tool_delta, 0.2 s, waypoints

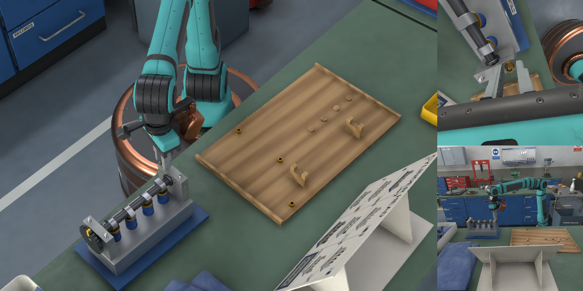R -166 1364 1104, 0 100 0, -54 0 84, 22. Camera 1533, -2 77 64, 100 2 0

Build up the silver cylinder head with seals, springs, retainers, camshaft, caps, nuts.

R499500500500500489478
